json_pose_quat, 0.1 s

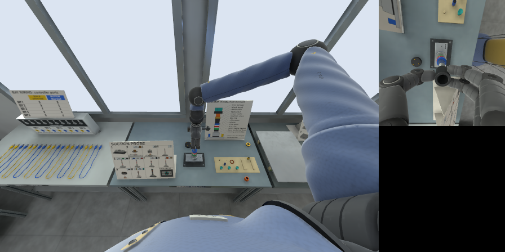R 601 -128 240, -4 1 -100, -99 17 4, 22, tips 0 -24 158, 15 20 160, -15 21 160. Base. Head -9 48. Camera 136 -19 949, 66 -10 -75, -16 -99 0
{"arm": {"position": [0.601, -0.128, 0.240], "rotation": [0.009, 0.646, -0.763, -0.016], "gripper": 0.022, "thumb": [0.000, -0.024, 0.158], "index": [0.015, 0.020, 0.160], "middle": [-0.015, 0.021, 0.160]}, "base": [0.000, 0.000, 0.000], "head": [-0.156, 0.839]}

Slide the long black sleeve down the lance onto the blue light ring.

{"arm": {"position": [0.600, -0.129, 0.214], "rotation": [0.007, 0.645, -0.764, -0.016], "gripper": 0.007, "thumb": [0.000, -0.019, 0.156], "index": [0.015, 0.017, 0.159], "middle": [-0.015, 0.016, 0.158]}}
